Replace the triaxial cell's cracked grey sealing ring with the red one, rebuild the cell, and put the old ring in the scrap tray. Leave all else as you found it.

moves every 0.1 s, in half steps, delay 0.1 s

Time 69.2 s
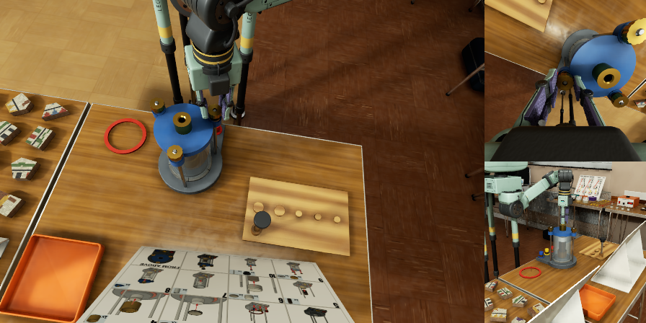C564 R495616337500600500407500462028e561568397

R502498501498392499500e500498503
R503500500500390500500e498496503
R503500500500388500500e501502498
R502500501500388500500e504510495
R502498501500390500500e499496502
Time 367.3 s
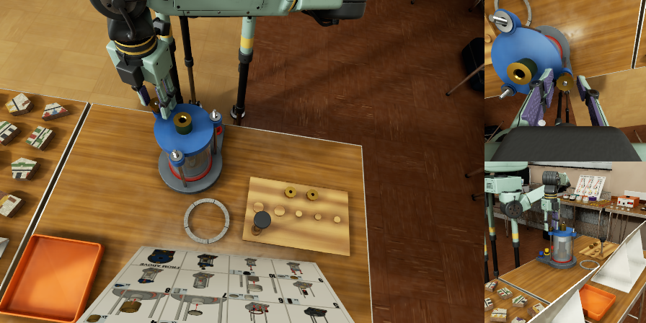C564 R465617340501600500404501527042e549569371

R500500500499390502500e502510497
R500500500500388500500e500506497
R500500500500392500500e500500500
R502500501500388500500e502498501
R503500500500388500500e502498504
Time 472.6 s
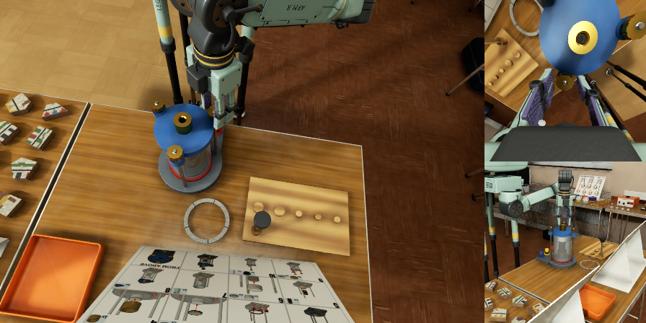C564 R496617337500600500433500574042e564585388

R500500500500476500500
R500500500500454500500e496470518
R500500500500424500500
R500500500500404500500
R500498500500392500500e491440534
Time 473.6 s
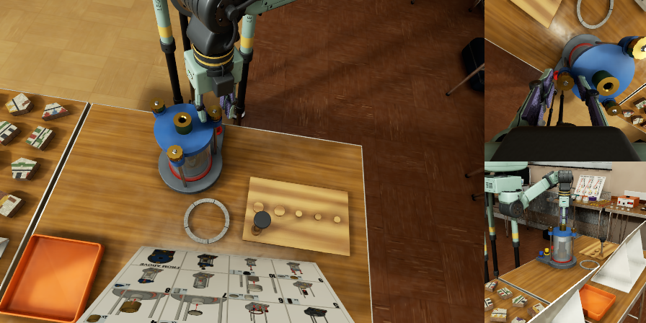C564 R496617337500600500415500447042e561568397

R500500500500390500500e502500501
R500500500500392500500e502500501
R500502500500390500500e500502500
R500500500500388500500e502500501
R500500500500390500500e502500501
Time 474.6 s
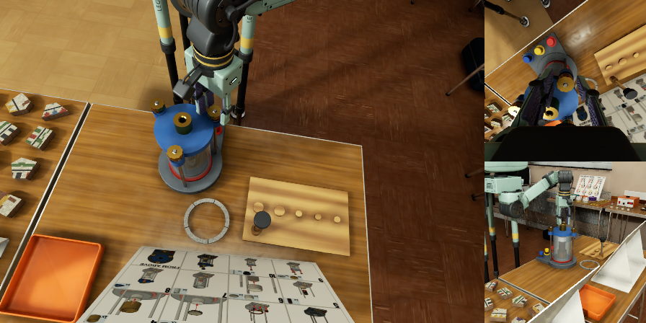C564 R496617337501600500583499444042e561568398

R500500500499388502500e499496502
R500498500500392500500e501502498
R500500500500392500500e500498500
R500500497500390500500e499496502
R500500500500390500500e501502498
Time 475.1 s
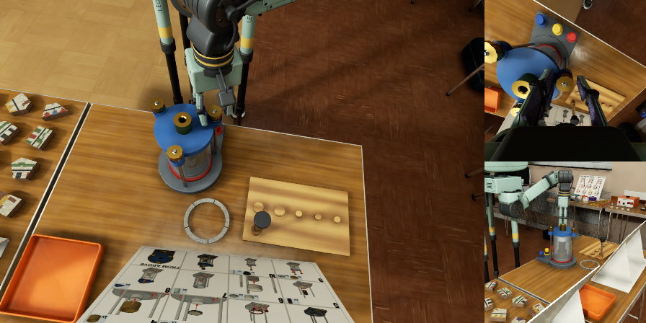C564 R496617336500600500592500540042e561568397

R500500500500392500500e504512495
R500500500500390500500e500500503
R500500500500388500500e500498503
R499500502500388500500e503502500
R500500500500394500500e500498503
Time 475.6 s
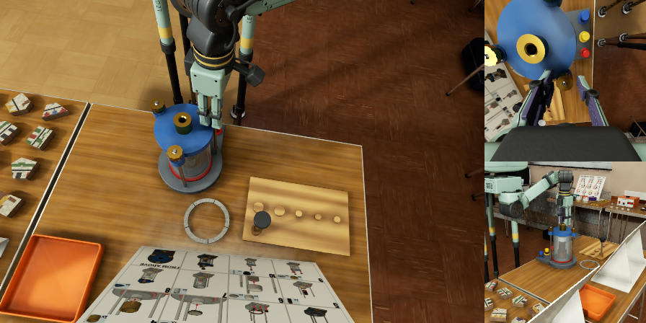C564 R496617337500600500517500599042e561568398

R500500500500412500500e498492506
R500500500500436500500e498490506
R500500500500466500500
R500500500500488500500
R500500500
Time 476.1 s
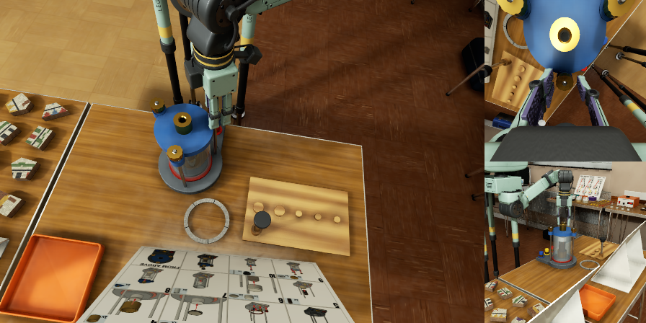C564 R496617337500600500460500592042e561567398

R500500500500500500478
hold
hold
hold
hold
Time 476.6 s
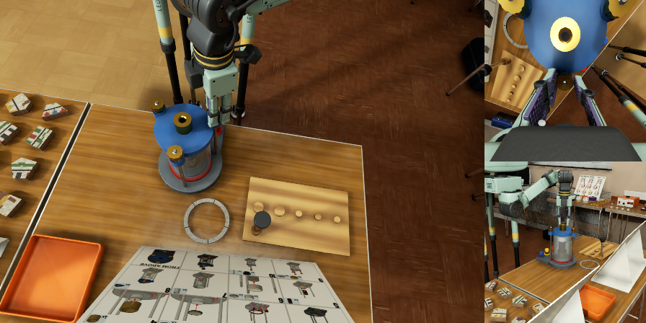C564 R496617337500600500459500591029e561566398

hold
hold
hold
R499500502500500500490
hold
hold
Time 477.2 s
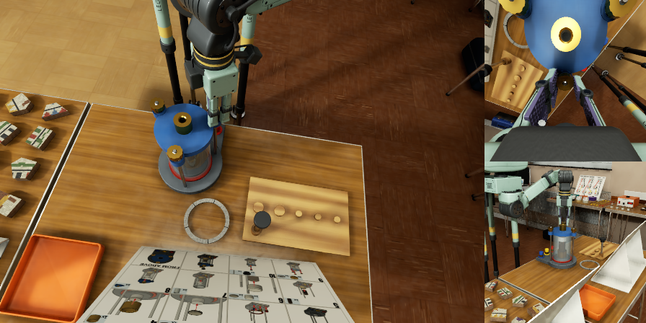C564 R496617337500600500459500591028e561566398

hold
hold
R499500502500522500500
R499500502500548500500
R499500502500578500500e514548476
R499500502500598500500
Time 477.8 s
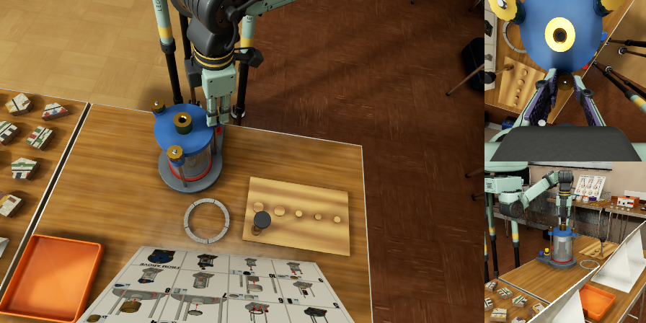C564 R496617336500600500468500595028e561569397

R499500502500610500500e509534482
R499500502500612500500e505518491
R499500502500610500500e502508497
R499500504500612500500e502504501
R499500504500612500500e500500503
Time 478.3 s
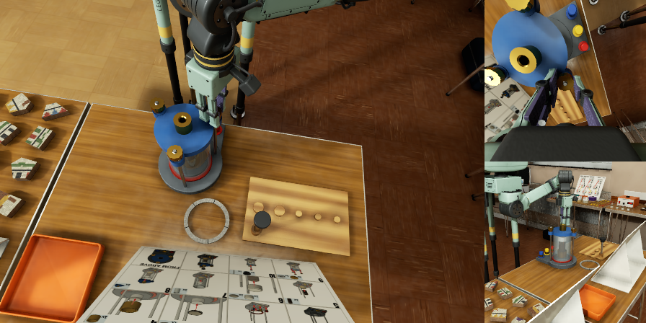C564 R496617336500600500562500579028e563577393

R499500504500612500500e500498503
R499500504500612500500e500498503
R499500504501614498500e501506498
R501500506501612498500e500502500
R501500506501612498500e499494504
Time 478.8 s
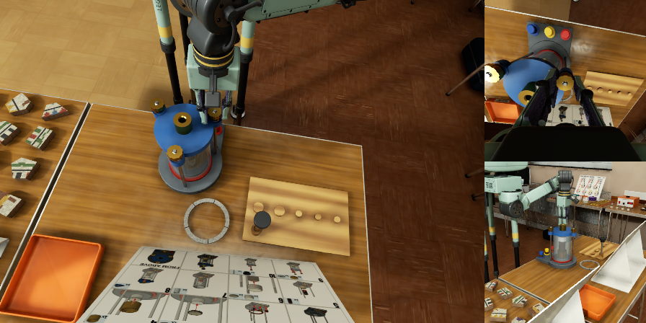C564 R496617336500600499600500491028e563577393

R502500504501612498500e500498500
R502500504501614498500e498498499
R502500504501614498500e500502497
R503500502500614497500e498498499
R503500502500612497500e498492503
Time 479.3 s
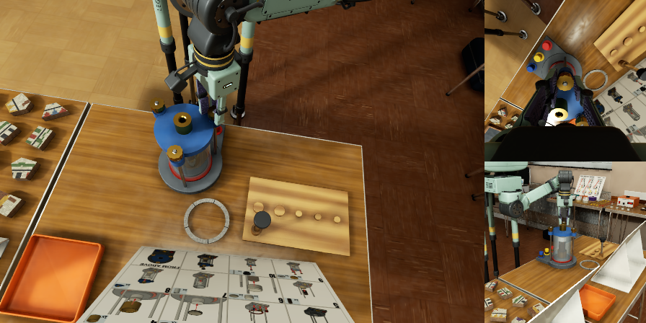C564 R495617336499600500547500412028e564577393

R503500502500612497500e499496502
R503500502500610497500e500500500
R503500502500612497500e500500500
R503500502498612499500e499496502
R502500501498612499500e499496504
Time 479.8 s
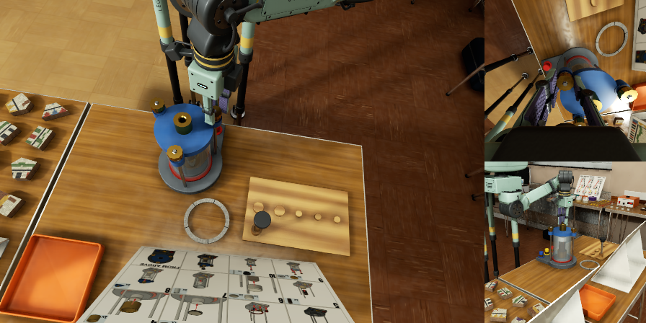C564 R495617336499600500451500413028e563577392

R502500501498610499500e499496504
R503500500498614499500e501506498
R503500500498610499500e500502500
R503500500498610499500e501504498
R501500498500610500500e501502498
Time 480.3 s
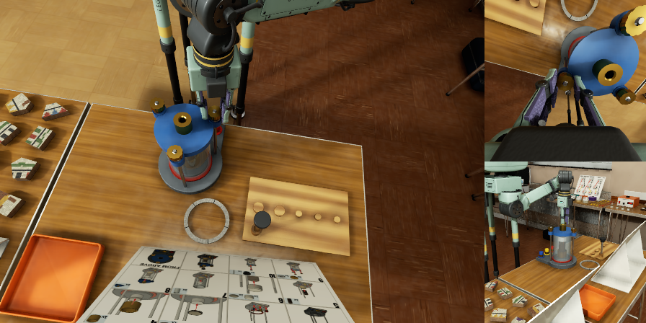C564 R496617337500600500400500494028e563577392

R501502498500608500500
R500500500500588500500e504532482
R500500500500566500500
R500500500500536500500
R500500500500514500500
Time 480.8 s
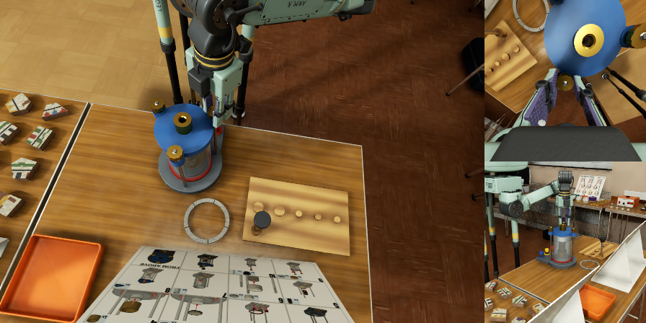C564 R496617337500600500425500567028e564583390

hold
hold
R500500500498500499515
hold
hold
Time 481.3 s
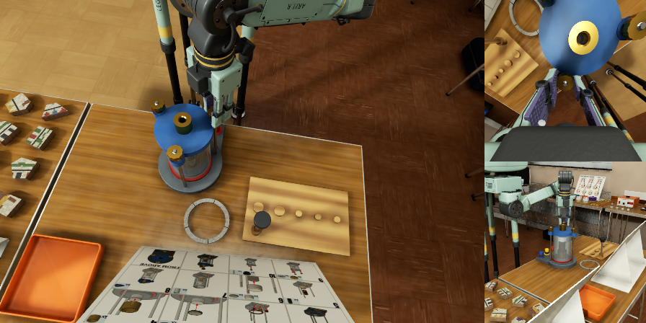C564 R496617337500600500433500574029e564584389

R500498500
R500498500502496501500
R500500500502476501500
R500502500500452500500
R500500500498422499500e494454526
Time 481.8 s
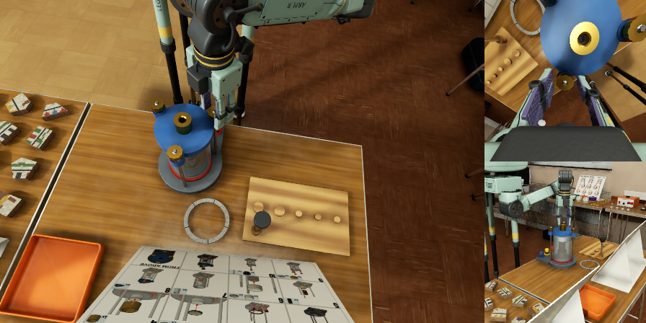C564 R496617337500600500429500570043e564583389

R500498500500400500500
R500498500500390500500e487438536
R500500500499390502500
R502500501499388502500e494470521
R500498503499386502500e501492506
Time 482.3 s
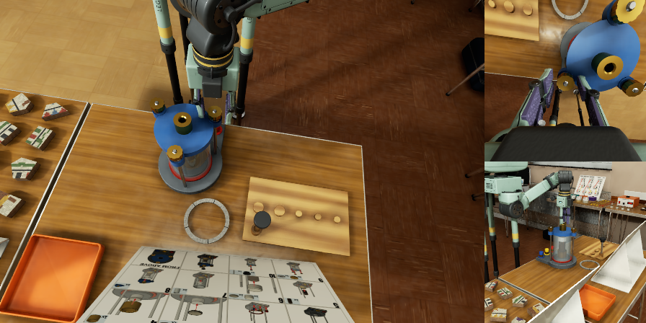C564 R496617337501600500400501492043e561569397

R500500500500386500500e500500500
R500502500500388500500e500500500
R500500500500386500500e502508497
R500500500499386502500e500498503
R500502500499388502500e499496504
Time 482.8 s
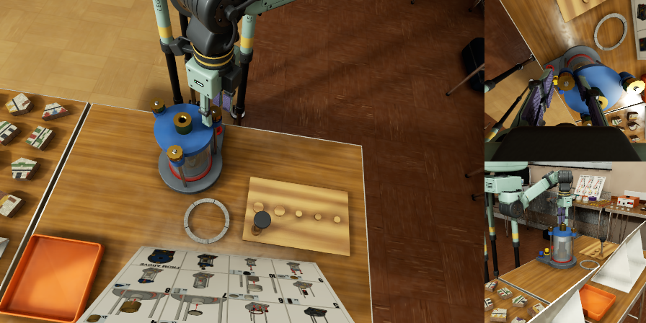C564 R496617337501600500454500411043e561568397

R500500500500388500500e501502498
R500500500500388500500e502510494
R501500498500386500500e499498502
R500500500500388500500e500496503
R500500500500388500500e501502498
